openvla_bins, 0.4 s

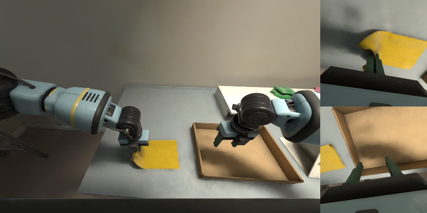R 268 153 467, 0 70 71, 100 1 -1, 64. L -101 190 515, -1 70 71, 100 1 0, 3. Base. Head 0 46. Camera 573, 0 -70 -72

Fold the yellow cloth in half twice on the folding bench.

128 128 128 128 128 128 149 161 119 121 128 128 128 0 128 128 128 128 128
